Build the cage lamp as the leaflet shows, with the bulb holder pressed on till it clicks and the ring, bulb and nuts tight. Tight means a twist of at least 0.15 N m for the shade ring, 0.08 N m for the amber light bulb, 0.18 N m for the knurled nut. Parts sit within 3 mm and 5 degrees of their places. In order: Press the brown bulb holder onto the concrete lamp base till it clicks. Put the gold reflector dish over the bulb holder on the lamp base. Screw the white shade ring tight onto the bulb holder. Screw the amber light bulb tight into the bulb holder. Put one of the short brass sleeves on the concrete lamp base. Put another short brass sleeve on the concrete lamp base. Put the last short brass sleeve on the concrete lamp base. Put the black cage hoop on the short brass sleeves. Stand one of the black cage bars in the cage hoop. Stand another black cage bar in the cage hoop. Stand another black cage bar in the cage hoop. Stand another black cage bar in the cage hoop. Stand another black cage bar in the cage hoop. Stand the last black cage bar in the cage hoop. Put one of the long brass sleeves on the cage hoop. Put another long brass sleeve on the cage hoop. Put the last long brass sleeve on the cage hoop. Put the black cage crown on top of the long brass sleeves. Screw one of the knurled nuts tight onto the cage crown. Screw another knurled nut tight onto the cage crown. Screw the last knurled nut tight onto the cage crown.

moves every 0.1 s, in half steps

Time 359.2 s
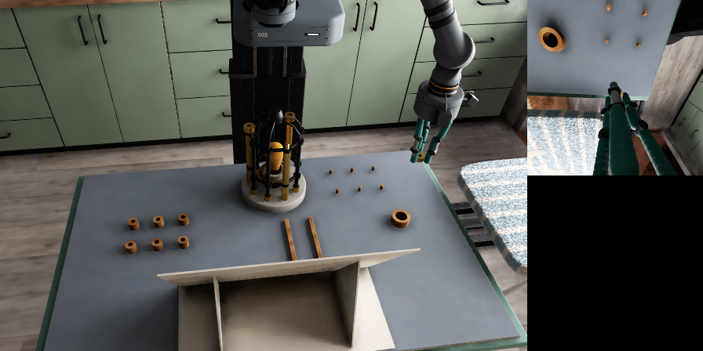C544 R598695473501600500414501552024e563578490

R443468484500436500500
R441468485500434502500
R443468484500434502500
R445468486500434502500
R443468486500434502500
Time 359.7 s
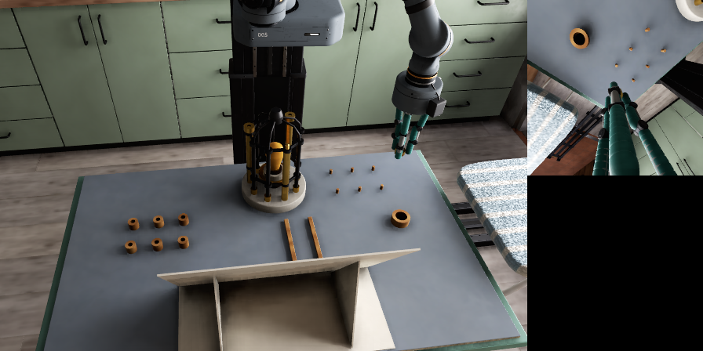C544 R583686469501600499400501492024e550568488

R441468485500434502500
R443468484500434502500
R443468484500434502500
R443468486500434502500
R443468486500434502500
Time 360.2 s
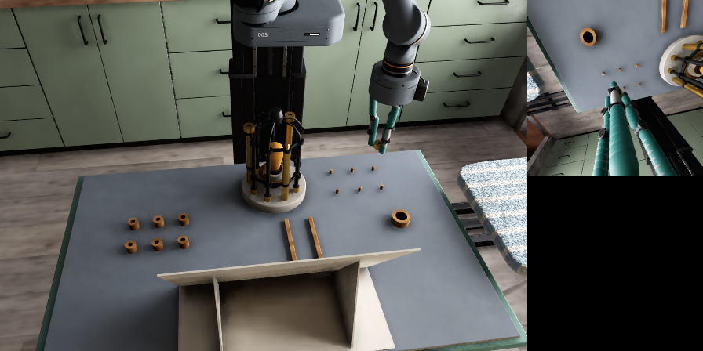C544 R567677464501600499424500435024e536559487

R443468484500434502500
R443468484500434502500
R443468484500434502500
R443468484500434502500
R443468484500434502500
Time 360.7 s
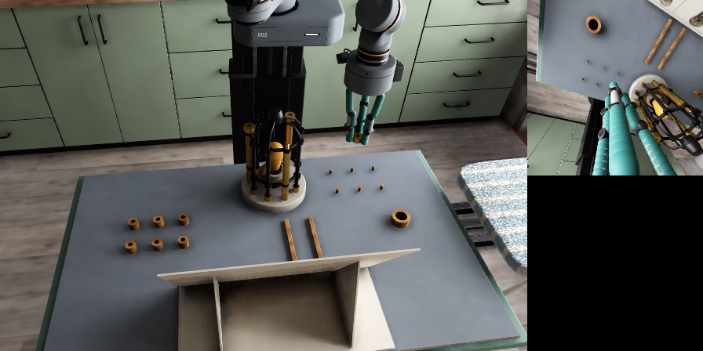C544 R552668460501600499477499403024e523552488

R443470484500434502500
R443470484500434502500
R443468484500434502500
R443468484500434500500
R443468484500434500500
